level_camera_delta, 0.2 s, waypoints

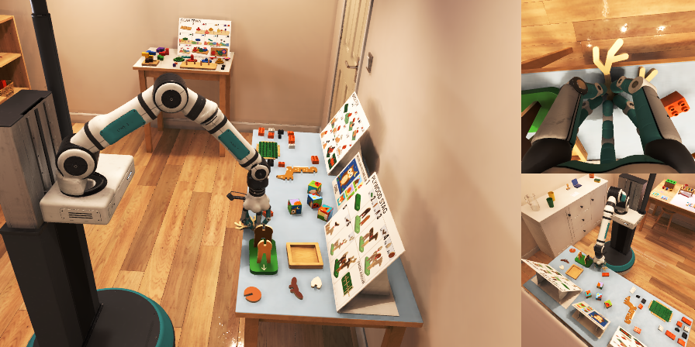R 29 1028 1302, 0 100 0, 87 0 50, 17, tips 0 -17 145, 19 -7 146, 9 14 145, -10 13 145, -17 -6 145. Base. Camera 1048, 3 52 85, 100 -5 0

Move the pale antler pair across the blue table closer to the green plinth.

R499500500500499500511t500492500i505498500m503504500r497504500l495498500 B500500500
